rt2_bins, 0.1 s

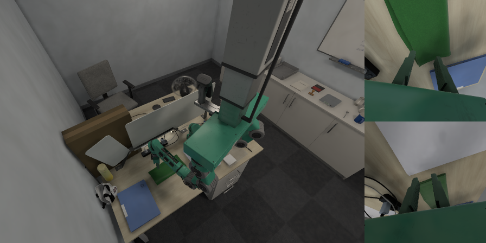R 289 -30 862, -1 20 -98, -95 31 8, 28. L 391 267 854, -13 11 -99, -69 70 17, 44. Base. Camera -231 664 2219, 44 -49 -75, -76 -65 -1

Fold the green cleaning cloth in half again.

0 124 122 131 130 126 125 87 124 119 131 127 128 113 146 128 128 128
